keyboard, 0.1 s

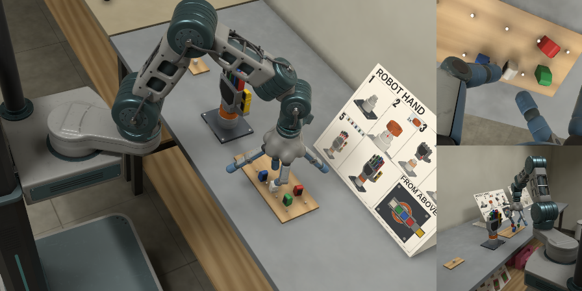R 253 1114 946, 0 100 0, 7 0 -100, 31, tips 0 -25 158, 124 0 138, 0 25 157, -124 0 138. Base. Camera 2044, 6 73 68, 100 -9 0

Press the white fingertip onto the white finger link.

-
